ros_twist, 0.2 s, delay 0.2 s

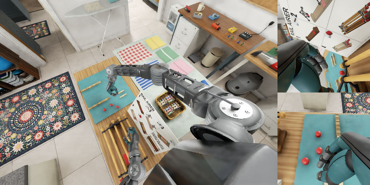R 562 -155 1002, -55 -6 -84, 49 78 -38, 5, tips 15 37 124, 24 57 126, 6 57 125, -10 40 66. L 266 1 1030, 80 14 -59, -20 98 -4, 42, tips 15 -18 124, 23 -75 125, 6 -75 125, -10 -40 66. Base. Camera 200 -45 1733, 28 -31 -91, -74 -67 0

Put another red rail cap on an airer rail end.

right_twist: {linear: {x: 0.000, y: 0.000, z: 0.000}, angular: {x: 0.00, y: 0.00, z: 0.00}}
right_gripper: {position: 0.005}
right_thumb: {thumb_x: 0.000, thumb_y: 0.000, thumb_z: 0.000}
right_index: {index_x: 0.000, index_y: 0.000, index_z: 0.000}
right_middle: {middle_x: 0.000, middle_y: 0.000, middle_z: 0.000}
right_ring: {ring_x: 0.000, ring_y: 0.000, ring_z: 0.000}
left_twist: {linear: {x: 0.261, y: -0.060, z: -0.004}, angular: {x: -0.45, y: 0.70, z: 0.64}}
left_gripper: {position: 0.042}
left_thumb: {thumb_x: 0.000, thumb_y: 0.000, thumb_z: 0.000}
left_index: {index_x: 0.000, index_y: 0.000, index_z: 0.000}
left_middle: {middle_x: 0.000, middle_y: 0.000, middle_z: 0.000}
left_ring: {ring_x: 0.000, ring_y: 0.000, ring_z: 0.000}
cmd_vel: {linear: {x: 0.000, y: 0.000}, angular: {z: 0.00}}
